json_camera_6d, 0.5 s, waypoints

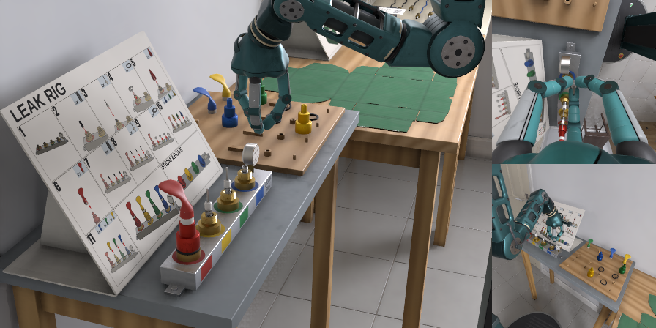R 25 -72 1269, 1 90 44, 73 29 -61, 6, tips 0 -11 152, 9 5 151, -11 6 152. Base. Camera 605, 0 -90 -43
{"arm": {"position": [0.025, -0.072, 1.269], "rotation": [0.681, -0.328, 0.654, 0.732, 0.294, -0.615], "gripper": 0.006, "thumb": [0.000, -0.011, 0.152], "index": [0.009, 0.005, 0.151], "middle": [-0.011, 0.006, 0.152]}, "base": [0.000, 0.000, 0.000]}

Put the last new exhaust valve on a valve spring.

{"arm": {"position": [-0.002, -0.035, 1.247], "rotation": [0.640, -0.337, 0.691, 0.768, 0.269, -0.581], "gripper": 0.000, "thumb": [0.000, -0.007, 0.150], "index": [0.005, 0.003, 0.149], "middle": [-0.004, 0.001, 0.148]}, "base": [0.000, 0.000, 0.000]}
